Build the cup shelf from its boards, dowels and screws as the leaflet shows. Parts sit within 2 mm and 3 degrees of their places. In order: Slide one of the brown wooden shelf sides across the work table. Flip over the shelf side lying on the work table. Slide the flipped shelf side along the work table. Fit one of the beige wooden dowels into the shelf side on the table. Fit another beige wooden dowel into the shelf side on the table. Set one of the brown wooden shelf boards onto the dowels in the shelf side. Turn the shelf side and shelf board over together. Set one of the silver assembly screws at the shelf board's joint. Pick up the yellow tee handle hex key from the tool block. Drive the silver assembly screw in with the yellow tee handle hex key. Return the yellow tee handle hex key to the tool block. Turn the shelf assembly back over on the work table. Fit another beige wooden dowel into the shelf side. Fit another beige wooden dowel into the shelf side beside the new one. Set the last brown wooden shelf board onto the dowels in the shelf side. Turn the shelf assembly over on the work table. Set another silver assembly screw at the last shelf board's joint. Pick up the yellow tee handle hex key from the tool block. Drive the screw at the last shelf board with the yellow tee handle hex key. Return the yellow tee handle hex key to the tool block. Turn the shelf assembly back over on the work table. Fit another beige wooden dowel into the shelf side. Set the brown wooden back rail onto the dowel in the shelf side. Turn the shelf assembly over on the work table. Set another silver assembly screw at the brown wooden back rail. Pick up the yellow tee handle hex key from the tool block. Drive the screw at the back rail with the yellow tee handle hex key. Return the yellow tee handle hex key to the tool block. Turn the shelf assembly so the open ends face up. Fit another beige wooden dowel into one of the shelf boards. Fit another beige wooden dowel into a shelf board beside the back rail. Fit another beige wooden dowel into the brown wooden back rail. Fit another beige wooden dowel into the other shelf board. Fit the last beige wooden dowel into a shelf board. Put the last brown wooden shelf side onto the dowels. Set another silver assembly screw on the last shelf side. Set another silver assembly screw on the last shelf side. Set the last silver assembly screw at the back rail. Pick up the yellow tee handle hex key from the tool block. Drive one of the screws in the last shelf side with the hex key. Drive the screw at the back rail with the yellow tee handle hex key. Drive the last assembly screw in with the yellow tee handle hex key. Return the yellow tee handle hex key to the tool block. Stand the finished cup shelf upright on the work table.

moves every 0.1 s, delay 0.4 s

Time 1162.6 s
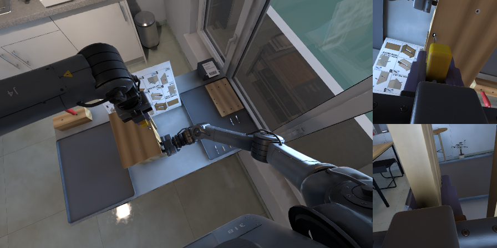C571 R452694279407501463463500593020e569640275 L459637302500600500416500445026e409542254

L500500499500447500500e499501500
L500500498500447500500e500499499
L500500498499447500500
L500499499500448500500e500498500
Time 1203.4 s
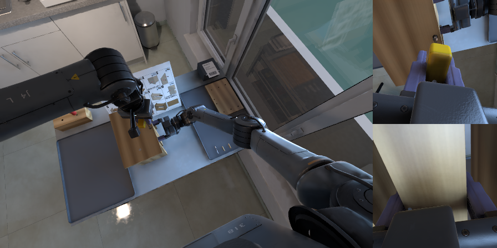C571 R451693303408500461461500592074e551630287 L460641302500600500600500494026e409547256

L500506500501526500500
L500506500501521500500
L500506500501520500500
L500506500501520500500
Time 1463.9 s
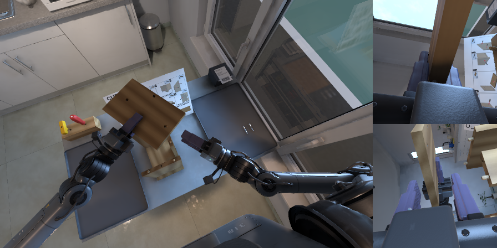C571 R499640287413499548500600500047e634625249 L461636304559502581500600498021e383613184

R502525495500483500500 L501505485501511500500
R500525495500483499500 L501506486501512500500
R500524496500484499500 L501507485500512500500
R500522496500485500500 L501507484500512499500
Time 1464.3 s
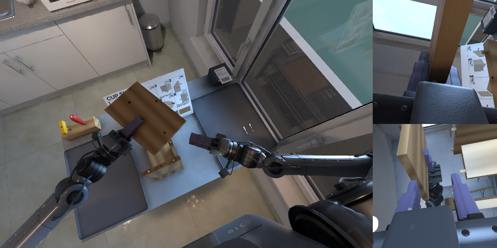C571 R505649286404499526500600500047e639614259 L462638300567501574501600499021e382611183

R501520496500486500500 L501506484501512499500
R501514497500490500500 L502507485501512500500
R500509498500494500500 L502507486501511500500
R500504499500497499500 L501510489501508499500
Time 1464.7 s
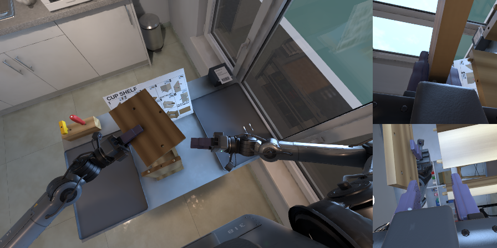C571 R506660284400500501500600500047e636615264 L462641293580501561500600499021e381609183

L500512493500505499500
R500500500 L501513497
L501515500500501500500
L501515500
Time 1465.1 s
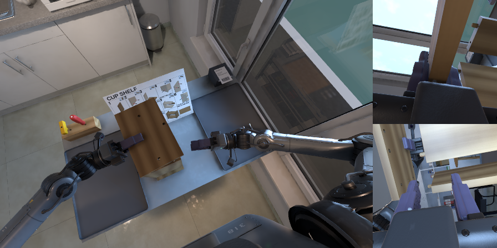C571 R506667283401499486499600500047e633618268 L463645286589501545499600500021e380607185

L500513500
L499510500
L499506500501500499500
L500504500
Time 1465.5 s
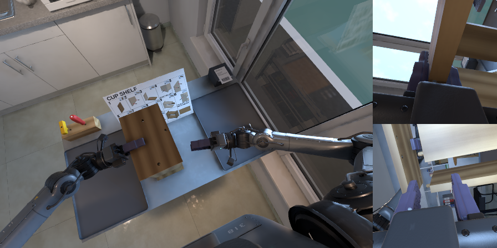C571 R506667283401500485500600500047e633617268 L463651284592501540500600499021e381609188

L500502500
L500500500
hold
hold
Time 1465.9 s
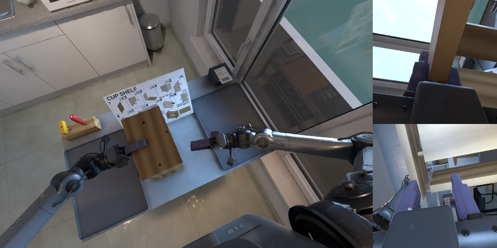C571 R506667283401500485500600500047e633617268 L463656284592500540500600500021e382611189

hold
hold
R501501499
L500498500
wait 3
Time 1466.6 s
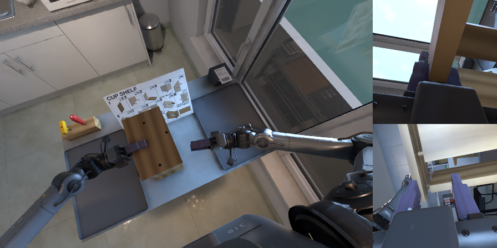C571 R506667283401500485500600500047e633617268 L463657284592500540500600500021e383612189

L500500500
R500500500 L499501500
L499502500
L500502500
L500502500
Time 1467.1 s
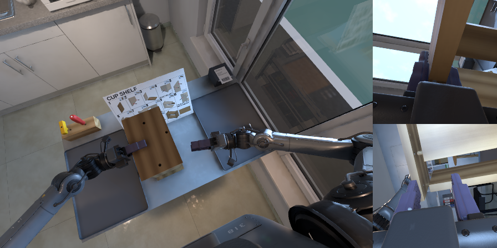C571 R506667282401500485500600500047e633617268 L463657283592500540500600500021e382612189

L500501500
L500501500
L500501500
L500501500
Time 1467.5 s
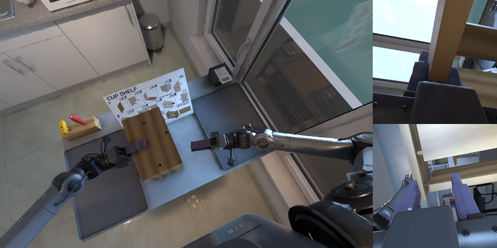C571 R506667282401500485500600500047e633617268 L463658283592500540500600500021e383612189

L499502501
L499502500
L499503500
hold
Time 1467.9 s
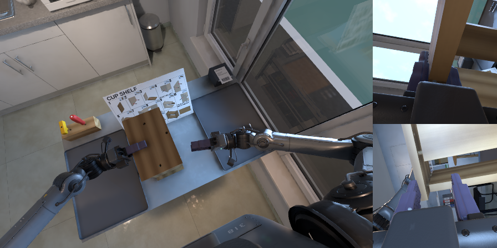C571 R506667282401500485500600500047e633617268 L463659283592500540500600500021e383613189

hold
R499498501502498500500 L499503500500500500500
R497496501504495499500
R495493503507492497500
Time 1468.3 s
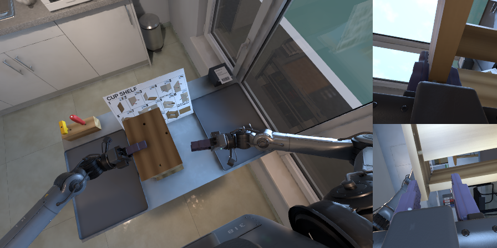C571 R506667282401500485500600500047e633617268 L463659283592499540501600500021e383613189

R494490503510490496460
R494489504511489496460
R495489503511488496460
R496490502511489496500
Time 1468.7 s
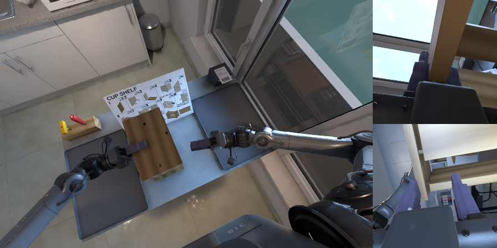C571 R506666282402501481501600503047e632617270 L463659283592499540501600500021e383613189

R497490502511490496460
R498490502511489496500
R498490502512489497500
R497490502512489497500
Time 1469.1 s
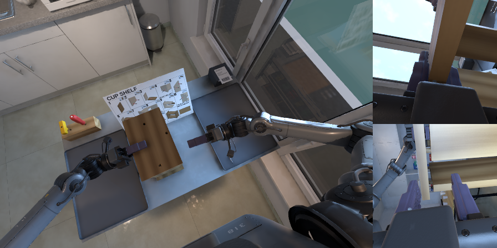C571 R503662284406511467505598519040e630614278 L463659283592499540501600500021e383613189

R497491502512489497500
R497491502512489497500
R498491502512489497500
R498491502513489497500
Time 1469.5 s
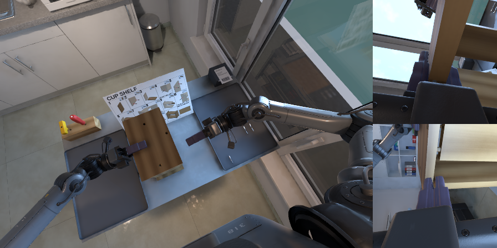C571 R502658285414523455505593537004e627610284 L463659283592499540501600500021e383613189

R498492501513489497500
R497492500513488498500
R496492500513488498500
R496493500513489498500
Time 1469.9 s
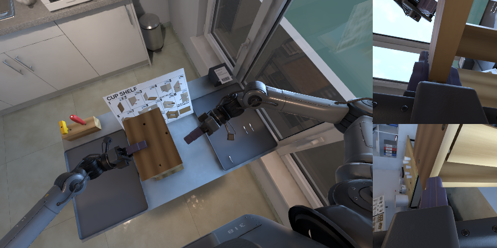C571 R501654285423536447502584555000e622608291 L463659283592499540501600500021e383613189

R496493500513489499500e484490516
R496494500512489499500
R496495500511490499500
R495495500511490499500
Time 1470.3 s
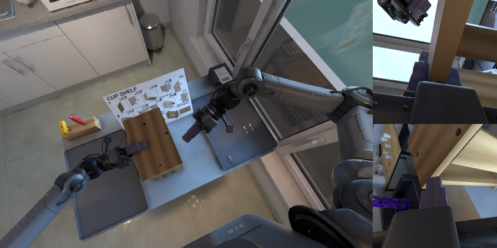C571 R500650286435550443493571570000e615605298 L463659283592499540501600500021e383613189

R494495500512489499500
R493496500513488499500
R493497499512488499500
R493497499512489499500e478486513
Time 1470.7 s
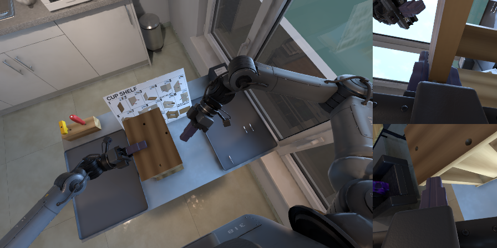C571 R501639287444562444483557580000e611592305 L466650285592499539501600500021e386604192

R492498500512489499500e479480514
R493498500512488499500e478478513
R493499499513488499500e478477512
R493500499513488499500e477476511
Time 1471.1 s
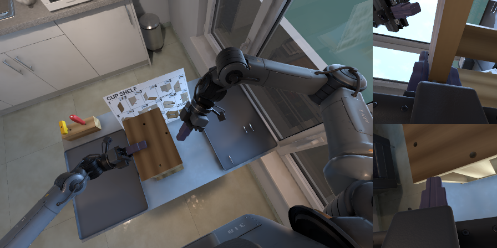C571 R498637287455573448468542585000e602589311 L466650285592499539501600500021e386604192

R493502500512488498500e476477509
R493502501512488498500e476476507
R493503501512488499500e476476506
R493505502512488499500
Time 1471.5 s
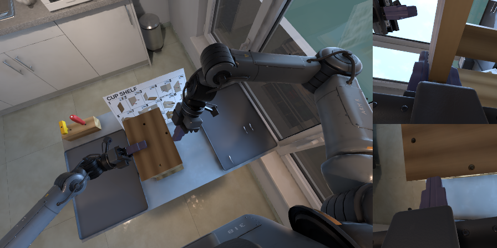C571 R492645285465583455453526584000e589589316 L463659283592499540501600500021e383613189

R494506502512489498500e475483503
R495506502511490498500e477479503
R495506503510491498500
R496508501506494499500
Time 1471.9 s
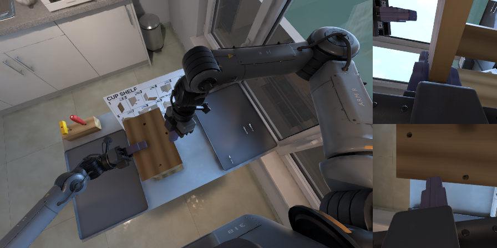C571 R489647285475591466438512577000e579579319 L463659283592499540501600500021e383613189

R495510499503497500500
R496512498
R496511498501500500500
R497508499
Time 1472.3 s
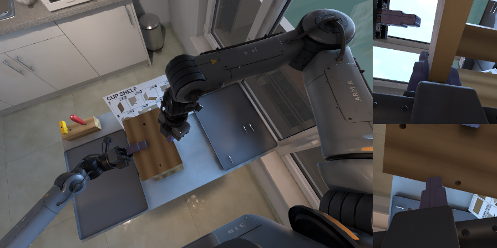C571 R489640288482596479427501568000e572562321 L466650285592499539501600500021e386604192

R499505500
hold
R500501500
hold
